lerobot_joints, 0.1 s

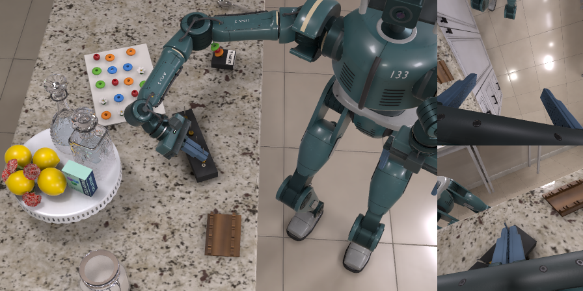R joints 87 58 -93 66 -35 93 -99, 483 -297 78, -22 79 -57, 96 27 0, 2. L joints 135 35 -98 77 -57 115 -133, 434 207 353, 0 0 -100, 0 100 0, 110. Torso joints 376. Base. Camera 1266 259 1526, -48 -31 -83, -55 84 0
{"right_j1.pos": 86.7, "right_j2.pos": 58.3, "right_j3.pos": -92.6, "right_j4.pos": 66.2, "right_j5.pos": -35.0, "right_j6.pos": 92.8, "right_j7.pos": -99.1, "right_grip.pos": 1, "left_j1.pos": 135.0, "left_j2.pos": 34.9, "left_j3.pos": -97.9, "left_j4.pos": 76.8, "left_j5.pos": -56.7, "left_j6.pos": 115.3, "left_j7.pos": -133.0, "left_grip.pos": 100, "t1.pos": 376.2, "forward.pos": 0.0, "left.pos": 0.0, "turn_left.pos": 0.0}

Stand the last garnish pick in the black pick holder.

{"right_j1.pos": 86.1, "right_j2.pos": 58.3, "right_j3.pos": -92.6, "right_j4.pos": 66.0, "right_j5.pos": -35.1, "right_j6.pos": 92.6, "right_j7.pos": -99.6, "right_grip.pos": 0, "left_j1.pos": 135.0, "left_j2.pos": 34.9, "left_j3.pos": -97.9, "left_j4.pos": 76.8, "left_j5.pos": -56.7, "left_j6.pos": 115.3, "left_j7.pos": -133.0, "left_grip.pos": 100, "t1.pos": 376.2, "forward.pos": -0.2, "left.pos": 0.2, "turn_left.pos": 0.0}
